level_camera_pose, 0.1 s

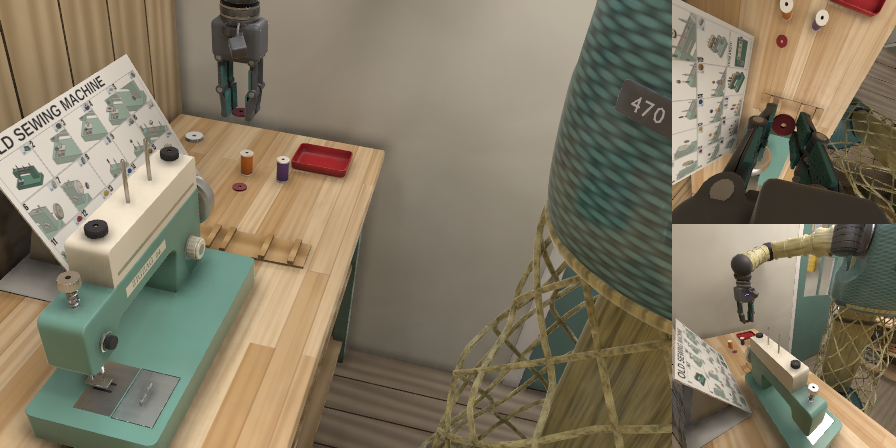R -129 438 958, 0 100 0, 98 0 -21, 29. Base. Camera 694, 5 58 81, 100 -9 0
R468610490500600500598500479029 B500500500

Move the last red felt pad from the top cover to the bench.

R472618497500600500598500479025
